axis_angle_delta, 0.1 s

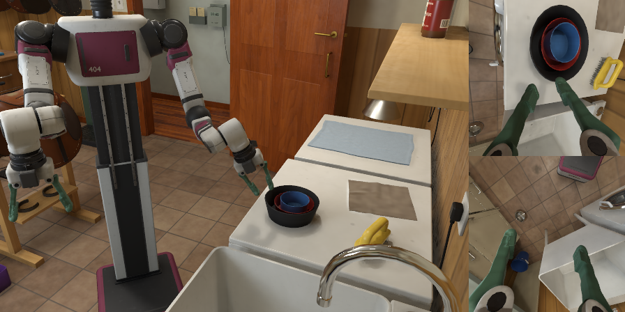R 561 -212 1091, 0 0 -100, 0 100 0, 100. L 475 388 981, 16 43 -89, 31 84 46, 32. Camera 1388 -48 1594, -84 31 -45, 35 94 1

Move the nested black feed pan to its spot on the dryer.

right position: 0.1 0.0 -0.1; rotation: 0.42 0.89 -0.18 0.1
left position: 2.1 -1.2 1.8; rotation: 0.19 0.75 0.63 0.8; gripper: 6.0
